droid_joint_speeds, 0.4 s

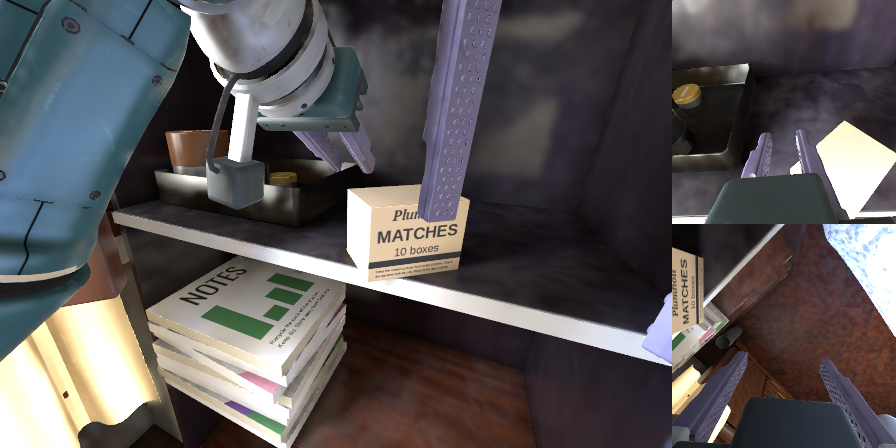R joints 92 5 -70 91 93 -108 133, 295 19 110, -1 4 -100, -72 -69 -2, 80. L joints 31 12 -20 123 -1 -94 24, 474 160 102, 85 3 -52, 4 -100 0, 26. Torso joints 653. Camera 184 40 148, 84 40 -36, 43 -90 0

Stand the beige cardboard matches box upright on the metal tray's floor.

[0.00, 0.00, 0.00, 0.00, 0.00, 0.00, 0.00, 0.00, 0.09, 0.13, 0.23, 0.06, 0.78, -0.17, -0.41, 0.05, 0.000]
